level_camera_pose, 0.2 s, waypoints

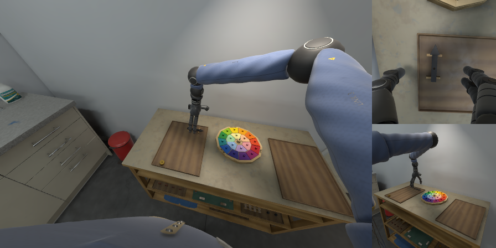R 63 629 646, 0 100 0, -26 0 -97, 137, tips 0 -81 177, 15 79 178, -15 79 178. Base. Camera 713, 0 70 71, 100 0 0
R516657412500600500474500403137t500500500i500500500m500500500 B500500500

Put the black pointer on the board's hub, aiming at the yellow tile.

R516660412500600500474500403121t500506500i500489500m500488500
